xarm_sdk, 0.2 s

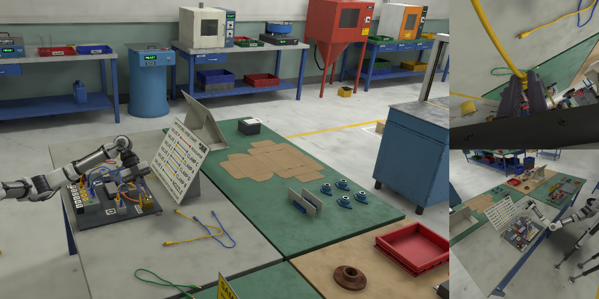R 809 133 176, 25 -65 -71, 96 5 29, 11. Base. Camera 585 -1183 1003, 35 83 -43, 93 -36 5
arm.set_servo_cartesian([809.4, 133.3, 175.8, 158.2, 39.7, 78.9])
arm.set_gripper_position(85)
base.move(0.0, 0.0, 0.0)

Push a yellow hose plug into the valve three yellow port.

arm.set_servo_cartesian([805.6, 141.8, 197.5, 150.9, 32.6, 73.3])
arm.set_gripper_position(0)
